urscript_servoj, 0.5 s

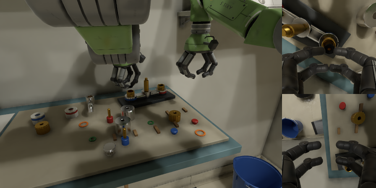R joints -8 -18 75 55 121 147 39, 484 -140 139, 0 0 -100, 0 100 0, 26, tips 19 -21 131, 18 21 131, -18 21 130, -18 -21 130. L joints -11 27 24 52 46 -129 8, 607 94 84, 0 0 -100, -64 77 0, 15, tips 19 16 131, 18 -15 130, -18 -8 127, -18 8 127. Torso joints 805. Base. Camera -35 187 336, 89 -21 -41, -24 -97 -3
servoj([-0.1439, -0.3101, 1.3038, 0.9638, 2.1059, 2.5634, 0.6813]) # right
rq_move(202) # right
set_thumb([0.019, -0.021, 0.131]) # right
set_index([0.018, 0.021, 0.131]) # right
set_middle([-0.018, 0.021, 0.130]) # right
set_ring([-0.018, -0.021, 0.130]) # right
servoj([-0.1949, 0.4693, 0.4200, 0.9076, 0.8088, -2.2554, 0.1345]) # left
rq_move(225) # left
set_thumb([0.019, 0.016, 0.131]) # left
set_index([0.018, -0.015, 0.130]) # left
set_middle([-0.018, -0.008, 0.127]) # left
set_ring([-0.018, 0.008, 0.127]) # left
set_torso([0.805])
set_base([0.000, 0.000, 0.0000])

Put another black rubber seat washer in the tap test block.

servoj([-0.1440, -0.3101, 1.3023, 0.9646, 2.1065, 2.5624, 0.6820]) # right
set_thumb([0.019, -0.022, 0.131]) # right
set_index([0.018, 0.022, 0.131]) # right
servoj([-0.1974, 0.4885, 0.3796, 0.8914, 0.7701, -2.1940, 0.0989]) # left
rq_move(254) # left
set_thumb([0.019, 0.009, 0.128]) # left
set_index([0.018, -0.005, 0.125]) # left
set_middle([-0.018, -0.007, 0.127]) # left
set_ring([-0.018, 0.007, 0.127]) # left
set_base([0.000, 0.000, -0.0001])
